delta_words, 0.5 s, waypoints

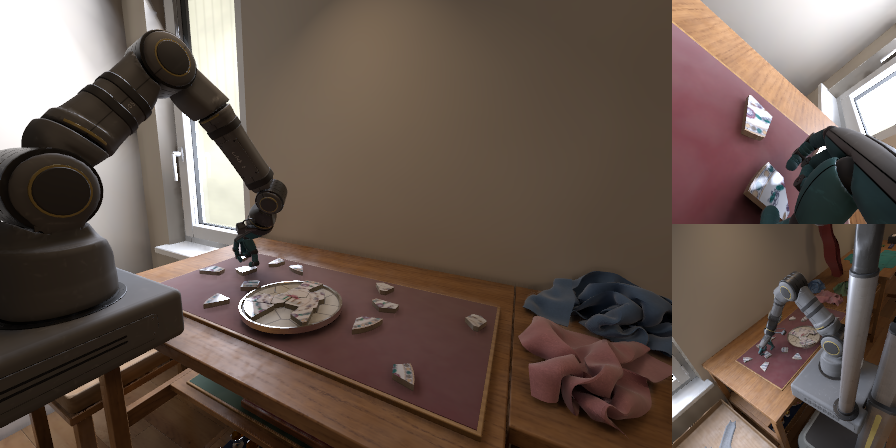R -230 284 770, 0 100 -1, -72 1 69, 25, tips 13 13 90, 14 65 92, 5 36 63. Base. Camera 1096, 0 22 98, 100 -1 0

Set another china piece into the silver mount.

R left 3 down 18 away 6 tipaway 1 ccw 3 open 1t500502500i500499500m500500500
